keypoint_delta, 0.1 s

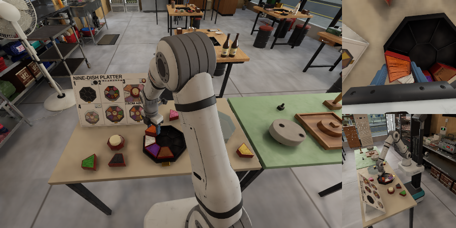R -93 619 507, 1 100 0, 77 0 -64, 55. Base. Camera 1486, 0 71 71, 100 0 0

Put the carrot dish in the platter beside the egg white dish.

R501508500508500494492501506 B500500500
